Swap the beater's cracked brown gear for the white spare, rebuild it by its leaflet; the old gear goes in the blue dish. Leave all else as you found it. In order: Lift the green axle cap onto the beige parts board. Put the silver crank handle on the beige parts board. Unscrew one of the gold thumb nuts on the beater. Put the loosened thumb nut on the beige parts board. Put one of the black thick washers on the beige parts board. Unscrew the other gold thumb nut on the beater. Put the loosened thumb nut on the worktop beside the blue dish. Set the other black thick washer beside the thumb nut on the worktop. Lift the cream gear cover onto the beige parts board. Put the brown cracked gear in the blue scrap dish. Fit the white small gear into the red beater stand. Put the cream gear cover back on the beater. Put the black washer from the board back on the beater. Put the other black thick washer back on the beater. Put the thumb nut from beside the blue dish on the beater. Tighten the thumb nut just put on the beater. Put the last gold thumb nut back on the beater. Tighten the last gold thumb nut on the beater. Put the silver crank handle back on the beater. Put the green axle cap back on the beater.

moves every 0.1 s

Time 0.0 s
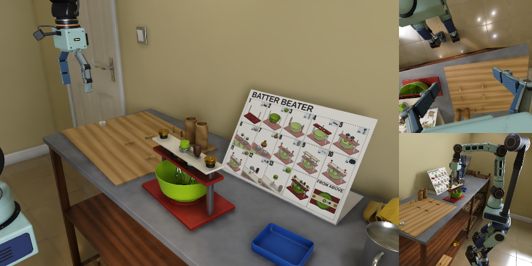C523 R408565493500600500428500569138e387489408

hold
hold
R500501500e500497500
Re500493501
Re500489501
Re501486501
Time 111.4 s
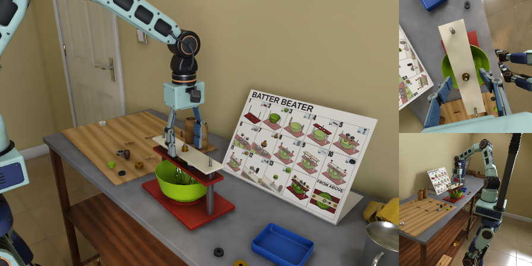C523 R495595452500600500422500438078e425484419

R500500499500500500460
R500500500500500500460
R500500500500500500460
R500500500500500500460
R500500500500500500490
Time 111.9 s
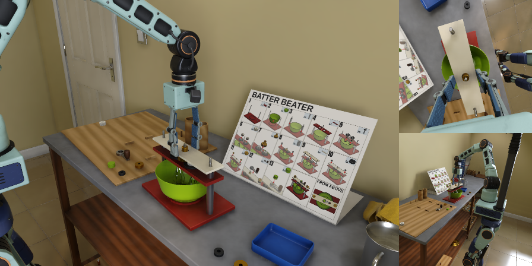C523 R495595452500600500422500438060e425484419

R500500500500500500490
R500500500500500500490
hold
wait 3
R501491500
R501483500
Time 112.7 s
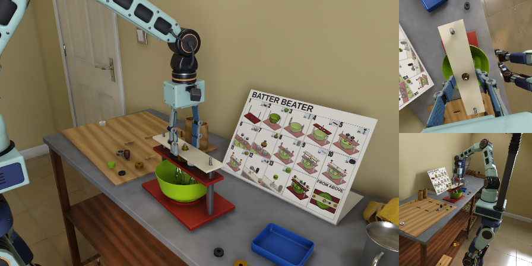C523 R495593452500600500422500438060e425484419

R500475500
R500475500
R500483500
R500493500
hold
hold
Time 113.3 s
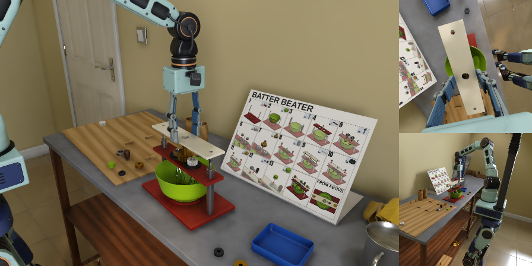C523 R495585452500600500422500438060e421481419

R493494506
R486489515
R475490526
R466496535
R462499538500499501500
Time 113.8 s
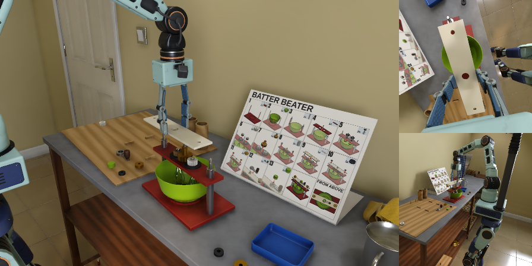C523 R487582460500600500421500438060e415476423

R461499539
R462499538500499501500
R461499539
R462499538500499500500
R462499538e490495511
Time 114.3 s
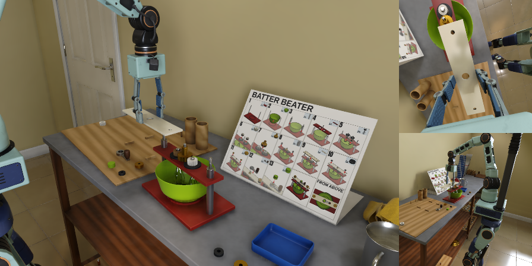C523 R464582483500600499423500437060e406471431

R462499538500499501500
R462500538
R462501539501499500500
R462504538501498500500
R464511537
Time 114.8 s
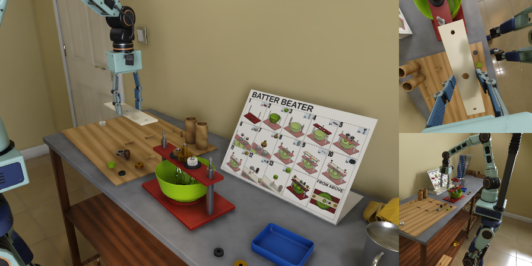C523 R443583503500600500424500435060e403470439

R466518535
R466524534
R468527532
R468529533501499500500
R469529532
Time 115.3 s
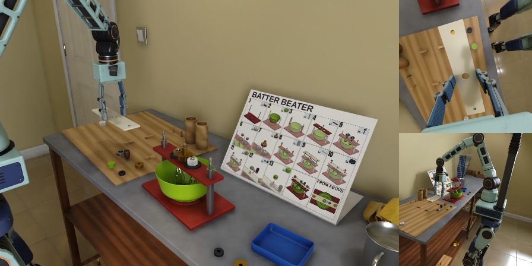C523 R425597522500600500424500435060e408476453

R468528532500499500500
R469528532
R468528532501499500500
R468529531
R469529531e499524535
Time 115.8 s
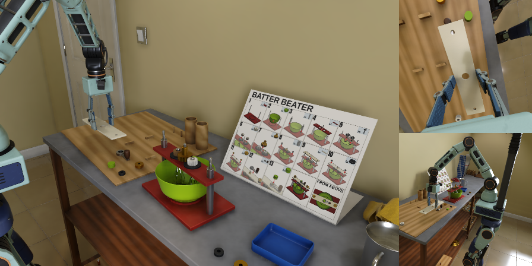C523 R409611537500600499425499434060e409486473

R469528532501499500500
R471528529
R476527524
R485523515
R495518506
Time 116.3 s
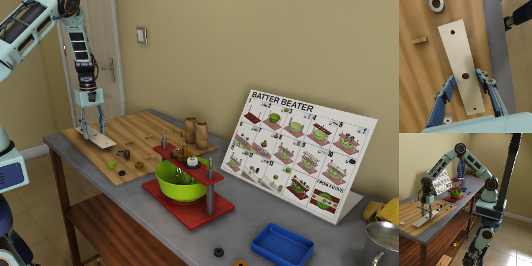C523 R394627552500600499426500433060e405499489

R500512500
R500510499
R500505500
hold
hold
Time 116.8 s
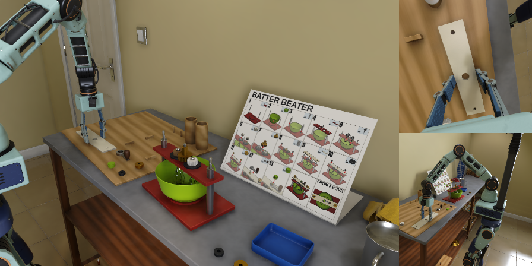C523 R394632553500600500426500433060e406501491

R500503500500500500518
hold
hold
hold
hold
hold
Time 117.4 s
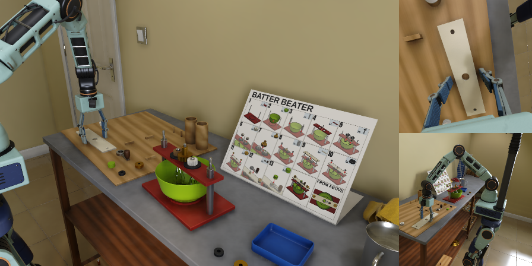C523 R394633553500600500426500433078e405501491

R501494498
R504483495
R513476487500500500464
R524475476
R532477469
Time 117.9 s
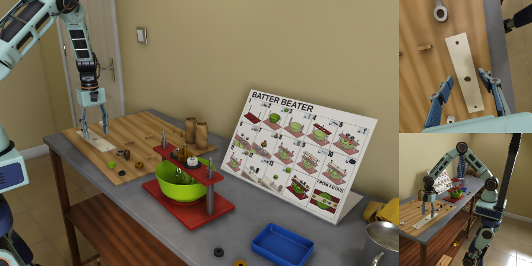C523 R399624547500600500426501433068e407494484

R535477466499501501500
R535477465
R534478466
R534478466500501500500
R535478465
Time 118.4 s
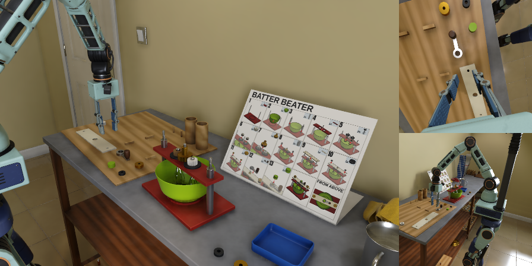C523 R418612529500600501425500434042e412483463

R534478466499501500500
R535477466
R534477466
R535478465499501500500e498490469
R534478466
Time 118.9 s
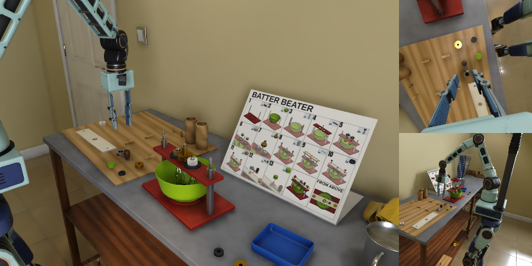C523 R437599510500600500424500435042e411476446

R535478466
R535477466500501500500
R534478466
R535479466
R535481465499501500500
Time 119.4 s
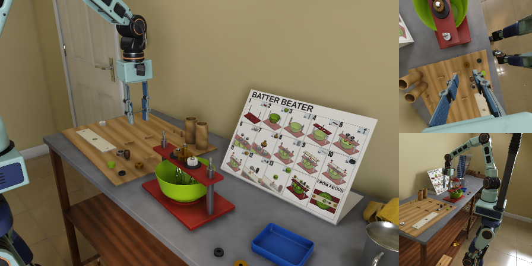C523 R456587491499600501423500436042e408472433

R536485464
R537490463
R538495463500501500500
R539498462
R537500463499501499500
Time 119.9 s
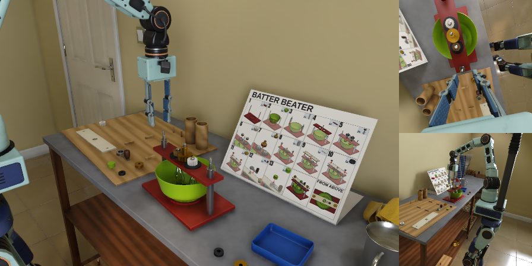C523 R477582472499600501422500437042e413474425

R536501464499501499500e516511485
R529503471
R519508481500501500500
R509508492
hold
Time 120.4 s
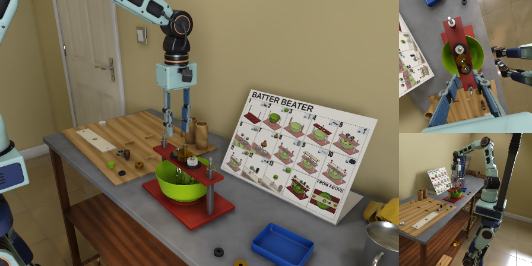C523 R490585459499600500421499438042e420480420

hold
R500500500
hold
R500506500
R500515501500500499500
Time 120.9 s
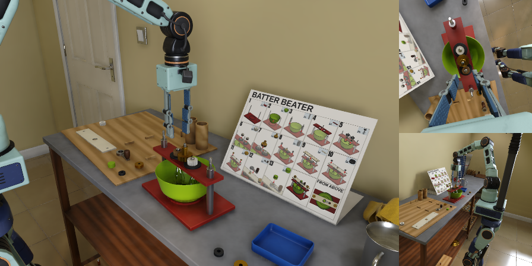C523 R490586459499600500421500438042e420480420

R500523501
R500527500
R500526499
R500522500
R500514500
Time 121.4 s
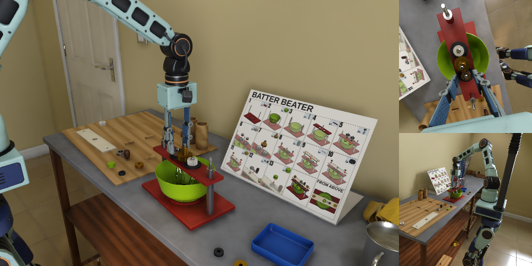C523 R490599459500600500421500438042e425484420

R500505500
hold
hold
R500500500500500500460
R500500500500500500460
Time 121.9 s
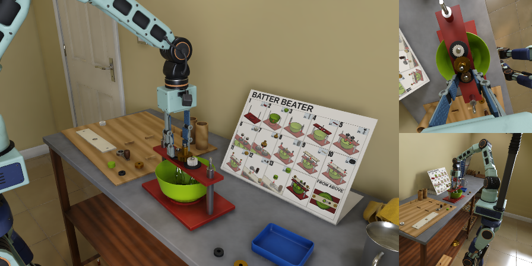C523 R490600459500600500421500438041e426484421

R500500500500500500460
hold
hold
hold
hold
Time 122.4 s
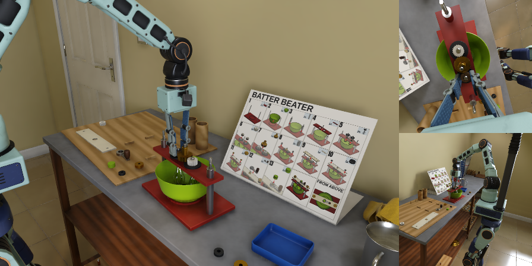C523 R490600459500600500421500438026e426484421

hold
R500492500
R500483500
R500474500
R500471500
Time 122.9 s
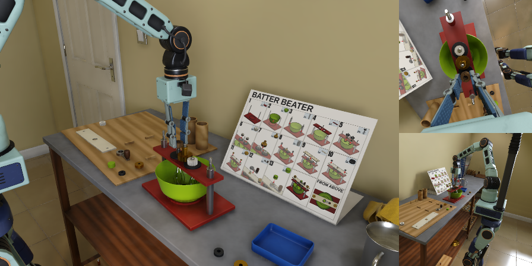C523 R490592459501600500421501438026e423481420

R500474500
R500480500
R500489500
hold
hold
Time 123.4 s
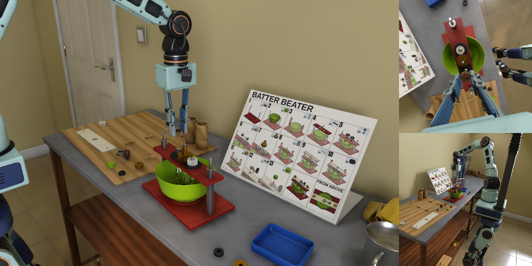C523 R490585459500600500421500438026e419479421

R507494493500506500500
R516489485500514500500
R527492473500526501500
R536498465500535501500
R540501462500539500500
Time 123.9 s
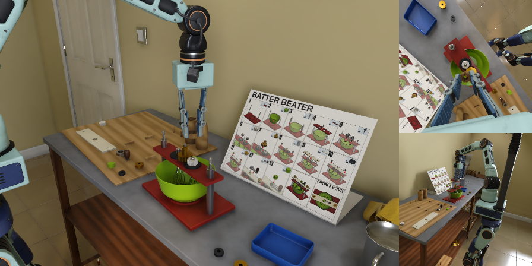C523 R503581446499600500403499477026e424482419

R541500461499541499500e522520494
R541500460499541499500
R541501459500541500500
R540501461500541500500
R539503462499540499500
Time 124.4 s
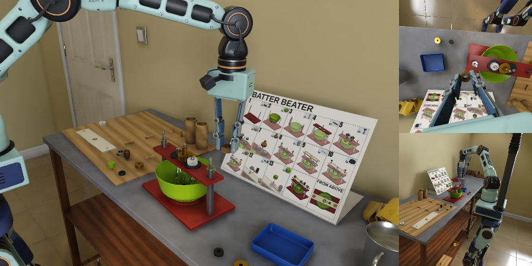C523 R525581425499600501415498552026e438497417

R536513465499536499500
R533526468499532499500
R531537471499529497500
R529542474500527495500
R527543474500526492500
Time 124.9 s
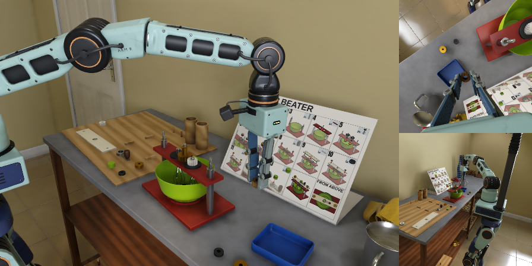C523 R542598409503600500457501590026e451522416

R527543474500526490500
R526542475500525489500
R525539477501523488500
R520531482501517490500
R513520488501511493500
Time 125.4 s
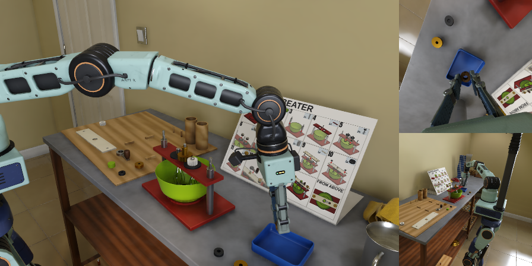C523 R554618398520598498496503600026e454534412

R507508494500506496500
R502502498
hold
hold
R501512501
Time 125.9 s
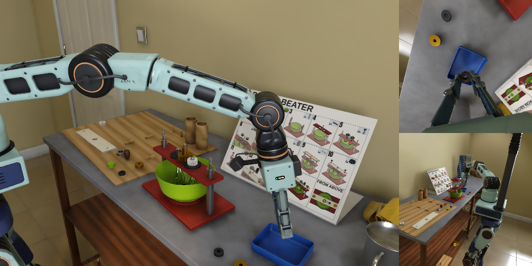C523 R555619397522597497499504600026e454534411

R501523501
R501526501500500499500
R501520501
R500515500
R500512500
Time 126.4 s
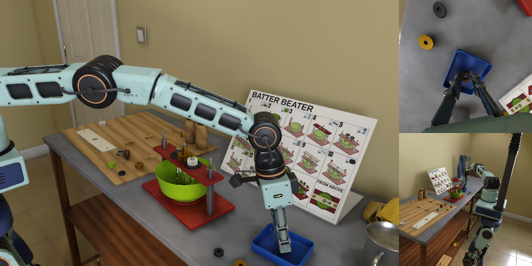C523 R555631397523597497499504600026e455540411

R500507500
hold
hold
R500501500500500500514
R500501500500500500512
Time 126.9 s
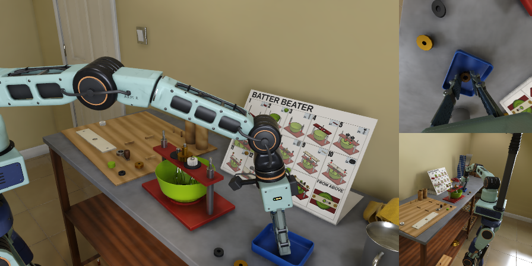C523 R555632397523597497499504600027e455541411

hold
hold
R500492500
R500480501
R496468506500499503500
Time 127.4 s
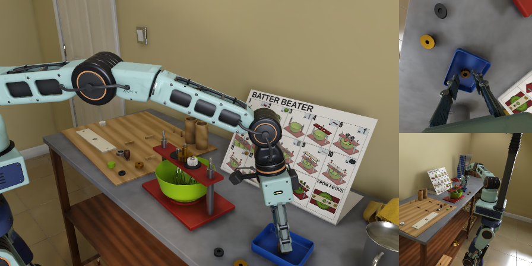C523 R555627398523597497499504600038e455538411

R489460513501498506500
R483456521501497508504
R478457526501496509500
R477458529501495510500
R476459529502495510500
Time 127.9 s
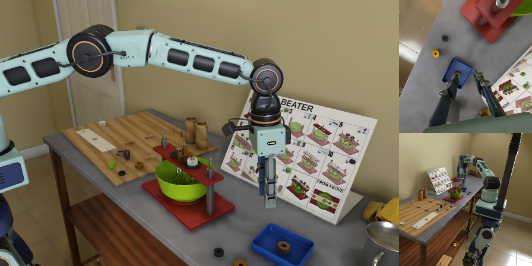C523 R545604410508600499492502600042e452525416

R476460528501495509500
R476460529501495507500
R475463531500495504500
R472467535500495502500e478456509
R469477538500495501500
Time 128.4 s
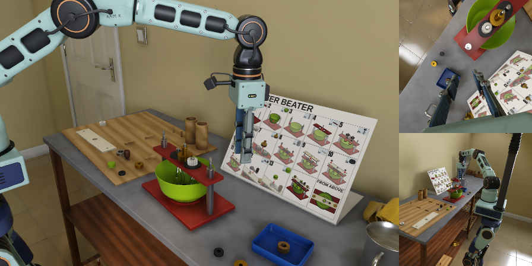C523 R531584427501600500483501599042e444506422

R467488540501494501500
R466496542501493501500
R466498542500493501500
R466499542500493501500
R466500543500493501500
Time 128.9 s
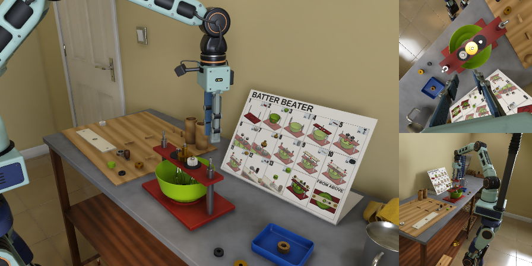C523 R512582449500600500470500596042e431489429

R466500543500493501500
R466500543500494501500
R465500542501494501500
R465500542501493500500
R466499541500493500500
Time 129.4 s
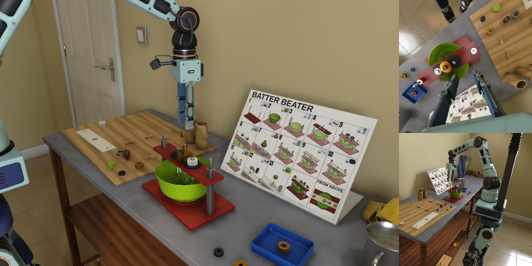C523 R495582470501600500460500592042e420480437

R466499543500493501500e487492511
R467500543500493501500e489494510
R467501541500494501500e490495512
R465502542500494501500e490496513
R465504542500493500500
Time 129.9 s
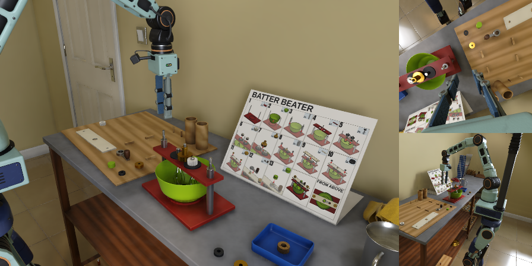C523 R474583495500600500448500585042e413476443

R466509542500493500500
R468512541501494500500
R468515540501494501500
R468516540500493501500
R467516540500493500500
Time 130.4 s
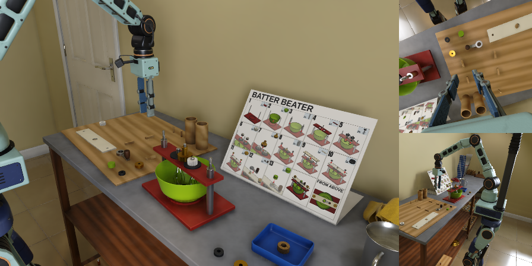C523 R458589515500600500438500579042e411478454

R468516540501494500500
R468516539501494500500
R468516540500494500500
R468516541500494500500
R467516540501494500500e501515525
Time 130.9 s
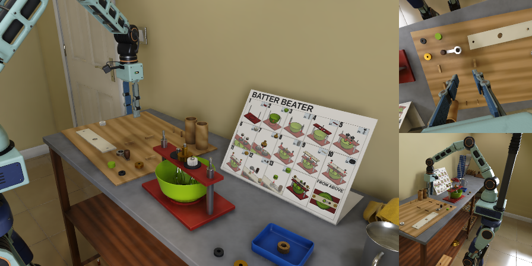C523 R438599539500600499429501570042e410484468

R467516539501493500500
R468516539501493500500
R467517541501493500500
R467517541501494500500
R468516540501494500500
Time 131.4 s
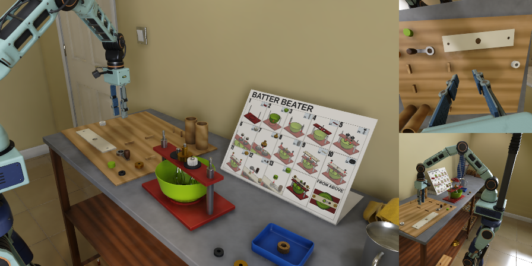C523 R420608560500600499421500561042e408494484

R468516539501494500500
R467516540501494500500
R468516540501494500500
R469516540501493500500
R468517540500493500500
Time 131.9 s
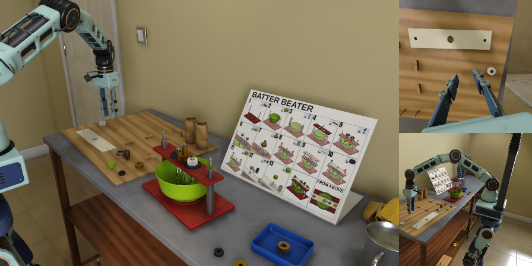C523 R404616580500600500415500552042e399510500

R468517540501494500500
R469516539501494500500
R476515531501495500500
R485514519501497500500
R494510510
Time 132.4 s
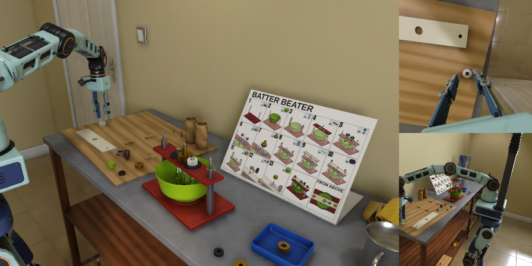C523 R390624597500600499410500543042e388531513

R498504504
hold
hold
hold
R500507500500502500500
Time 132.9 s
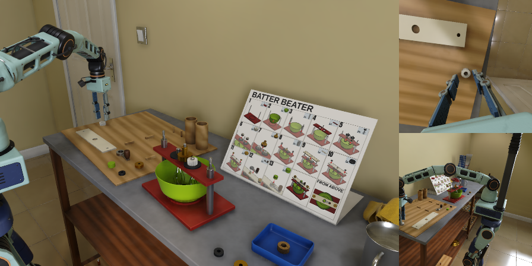C523 R389626598500600500410500544042e387533513

R500514499500504500500
R499515499500504500500
R499511500500503500500
R499506500
hold
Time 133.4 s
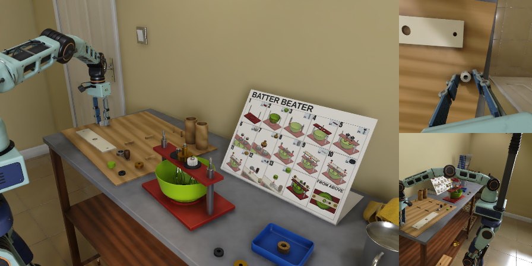C523 R389632598500600500412500548042e387536514

hold
R500500500501500500460
R500500500500500500460
R501499500500500500460
R500500501500500500466
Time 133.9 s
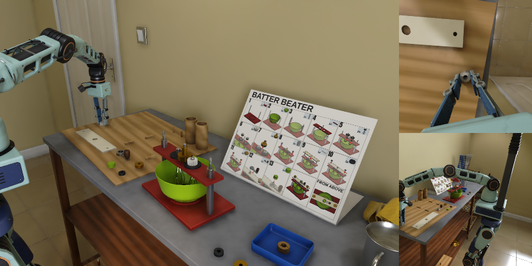C523 R389631598500600500412500548026e387535514

R500500500
hold
hold
hold
R500494500
R500488500
